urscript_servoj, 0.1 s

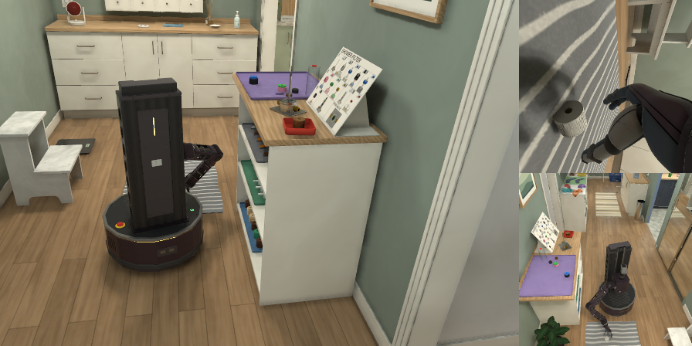R joints 56 61 -119 100 -45 -42 69, 449 -282 83, 61 -42 -67, 56 83 0, 75, tips 13 -4 104, 20 83 105, 5 83 105, -8 34 55, -18 33 50. Torso joints 20. Base. Camera -1882 354 1463, 79 -41 -46, -44 -90 5
servoj([0.9850, 1.0663, -2.0802, 1.7516, -0.7779, -0.7314, 1.2039])
rq_move(19)
set_thumb([0.013, -0.004, 0.104])
set_index([0.020, 0.083, 0.105])
set_middle([0.005, 0.083, 0.105])
set_ring([-0.008, 0.034, 0.055])
set_little([-0.018, 0.033, 0.050])
set_torso([0.020])
set_base([0.000, 0.000, 0.0000])

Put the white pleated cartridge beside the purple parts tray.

servoj([0.9613, 1.0491, -2.0733, 1.7180, -0.8102, -0.7255, 1.2336])
rq_move(22)
set_thumb([0.013, -0.003, 0.104])
set_index([0.020, 0.082, 0.105])
set_middle([0.005, 0.082, 0.105])
